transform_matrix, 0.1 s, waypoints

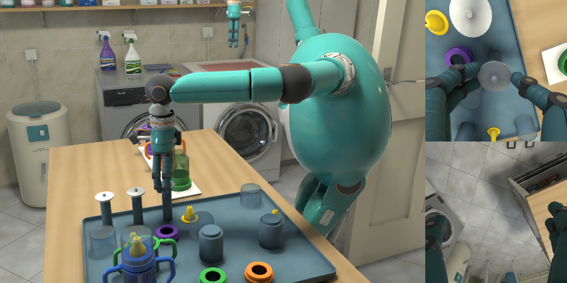R 336 -284 338, 0 0 -100, 0 100 0, 126, tips 0 -75 146, 12 74 147, -12 74 147. L 480 564 113, -1 1 -100, -1 -100 -1, 38, tips 0 27 145, 12 -28 147, -12 -28 147. Base. Camera 300 1451 580, 7 -93 -37, -100 -7 0
right matrix: -1.000 0.000 0.003 0.336 0.000 1.000 0.001 -0.284 -0.003 0.001 -1.000 0.338; gripper: 0.126; thumb: 0.000 -0.075 0.146; index: 0.012 0.074 0.147; middle: -0.012 0.074 0.147
left matrix: 1.000 -0.005 -0.007 0.480 -0.005 -1.000 0.008 0.564 -0.007 -0.008 -1.000 0.113; gripper: 0.038; thumb: 0.000 0.027 0.145; index: 0.012 -0.028 0.147; middle: -0.012 -0.028 0.147
base: 0.000 0.000 0.000

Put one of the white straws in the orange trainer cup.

left matrix: 1.000 0.003 -0.011 0.480 0.003 -1.000 -0.001 0.564 -0.011 0.000 -1.000 0.172; gripper: 0.022; thumb: 0.000 0.016 0.142; index: 0.012 -0.018 0.144; middle: -0.012 -0.019 0.144
